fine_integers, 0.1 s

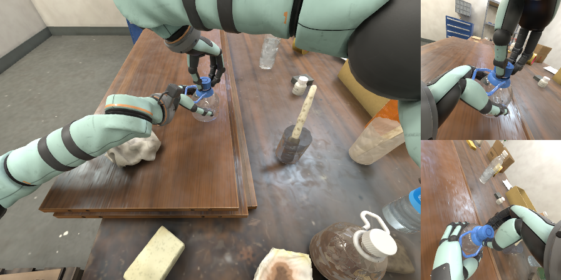R 645 3 147, 0 0 -100, 56 -83 0, 19, tips 6 22 104, 18 55 106, 4 53 105. L 645 6 87, 22 -84 -50, -97 -26 1, 63, tips 13 -2 105, 18 -77 106, 4 -78 105. Camera 276 0 384, 64 -2 -77, -2 -100 1
64487,286,14733,-30063,-9117,13,1920,593,2196,10393,1808,5471,10561,391,5282,10496,64504,562,8655,18218,-13894,10479,6251,1290,-217,10475,1802,-7652,10559,408,-7803,10543

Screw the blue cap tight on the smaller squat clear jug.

64476,290,14796,-30108,-8919,47,1857,648,2120,10390,1939,5514,10561,397,5381,10492,64558,557,8592,18346,-13828,10559,4761,1674,-3834,9886,1628,-5193,10354,333,-6560,10424
